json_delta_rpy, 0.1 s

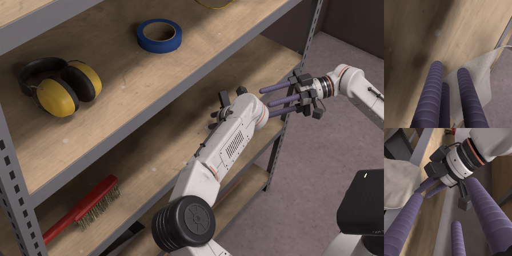R 494 -316 923, 59 78 -21, -51 56 65, 69. L 618 -242 817, 58 -29 -76, -72 -61 -33, 26. Camera 58 653 1888, 40 -56 -72, -77 -63 6

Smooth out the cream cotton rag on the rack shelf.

{"left": {"position": {"x": 5.8, "y": 6.7, "z": -0.1}, "rotation": {"roll": -0.3, "pitch": -0.5, "yaw": 1.7}}}
